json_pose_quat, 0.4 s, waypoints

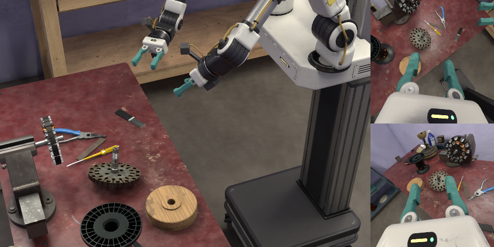R 570 -60 292, 70 67 -25, 68 -73 -7, 50. L 536 199 367, 51 -45 -73, -75 -66 -11, 48. Camera 1015 1470 1347, -27 -72 -63, -93 36 -1
{"right": {"position": [0.570, -0.060, 0.292], "rotation": [0.251, -0.743, -0.268, -0.559], "gripper": 0.050}, "left": {"position": [0.536, 0.199, 0.367], "rotation": [0.102, 0.839, -0.402, 0.353], "gripper": 0.048}}

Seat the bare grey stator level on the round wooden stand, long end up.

{"right": {"position": [0.630, 0.014, 0.294], "rotation": [0.235, -0.750, -0.206, -0.583], "gripper": 0.053}, "left": {"position": [0.620, 0.151, 0.371], "rotation": [0.017, 0.832, -0.433, 0.346]}}
